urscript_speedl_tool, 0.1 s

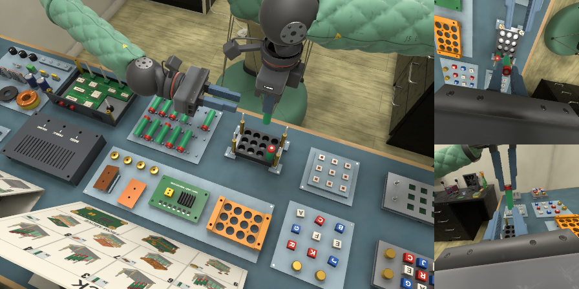R 28 541 435, 95 9 -29, -28 -9 -96, 23. L 102 507 404, 0 100 0, 37 0 93, 17. Base. Camera 698, -1 86 52, 100 1 0

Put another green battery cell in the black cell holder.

speedl(in_tool([-0.021, -0.017, -0.068, 0.32, -0.29, -0.33]), a=5) # right
rq_move(202) # right
speedl(in_tool([-0.065, -0.001, 0.019, 0.00, 0.00, 0.00]), a=5) # left
rq_move(255) # left
set_base([0.000, 0.000, 0.00])
